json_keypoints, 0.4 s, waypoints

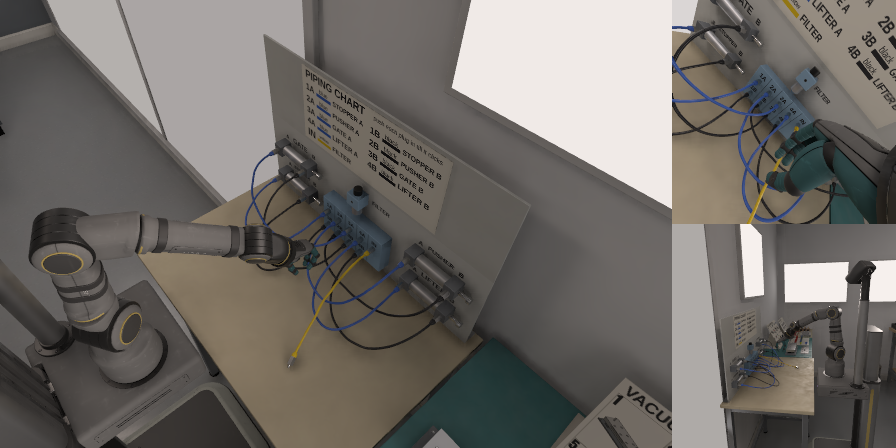R 454 -120 189, 1 0 -100, 100 1 1, 19, tips 12 24 104, 17 55 105, 3 55 105. Base. Camera 108 -642 1058, 43 50 -75, 76 -65 1
{"arm": {"points": [453.0, -119.4, 309.3, 434.3, -119.9, 189.2, 473.2, -119.5, 189.4], "thumb": [12.1, 23.7, 104.2], "index": [17.5, 55.2, 105.4], "middle": [3.0, 55.2, 104.8]}, "base": [0.0, 0.0, 0.000]}

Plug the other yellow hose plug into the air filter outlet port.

{"arm": {"points": [406.3, -137.1, 287.6, 396.9, -153.4, 167.5, 430.1, -135.0, 168.4], "thumb": [12.2, 23.0, 104.3], "index": [17.4, 55.1, 104.6], "middle": [3.0, 55.3, 104.8]}, "base": [-0.1, 0.0, 0.000]}
